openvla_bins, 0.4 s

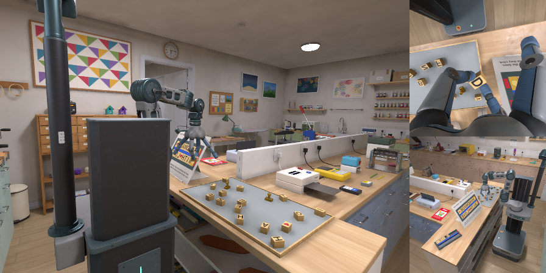R -52 101 1063, -2 99 13, 30 -12 95, 21, tips 0 -20 158, 113 0 146, 0 20 157, -114 0 146. Base. Camera 417, 3 -99 -13

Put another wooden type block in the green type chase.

98 119 138 128 97 124 9 128 128 128 128 128 128 128 128 128 128 128 128 128 128 128
